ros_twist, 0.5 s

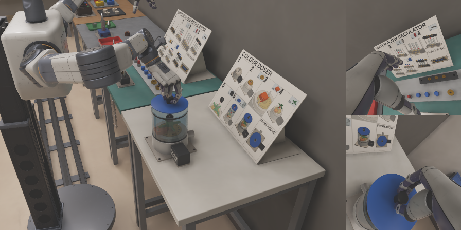R 485 -265 213, 0 0 -100, 70 -71 0, 18, tips 16 30 124, 23 63 126, 7 63 125, -10 42 56, -22 42 50. L 479 277 384, 0 0 -100, -86 -52 0, 96, tips 15 12 123, 21 -106 124, 4 -106 125, -13 -107 122, -28 -104 102. Base. Camera 289 -1259 809, 17 82 -55, 98 -21 0

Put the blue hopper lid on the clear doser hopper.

right_twist: {linear: {x: -0.001, y: 0.003, z: -0.044}, angular: {x: 0.01, y: -0.04, z: 0.00}}
right_gripper: {position: 0.004}
right_thumb: {thumb_x: 0.000, thumb_y: 0.000, thumb_z: 0.000}
right_index: {index_x: 0.000, index_y: 0.000, index_z: 0.000}
right_middle: {middle_x: 0.000, middle_y: 0.000, middle_z: 0.000}
right_ring: {ring_x: 0.000, ring_y: 0.000, ring_z: 0.000}
right_little: {little_x: 0.000, little_y: 0.000, little_z: 0.000}
left_twist: {linear: {x: 0.000, y: 0.000, z: 0.000}, angular: {x: 0.00, y: 0.00, z: 0.00}}
left_gripper: {position: 0.096}
left_thumb: {thumb_x: 0.000, thumb_y: 0.000, thumb_z: 0.000}
left_index: {index_x: 0.000, index_y: 0.000, index_z: 0.000}
left_middle: {middle_x: 0.000, middle_y: 0.000, middle_z: 0.000}
left_ring: {ring_x: 0.000, ring_y: 0.000, ring_z: 0.000}
left_little: {little_x: 0.000, little_y: 0.000, little_z: 0.000}
cmd_vel: {linear: {x: 0.000, y: 0.000}, angular: {z: 0.000}}
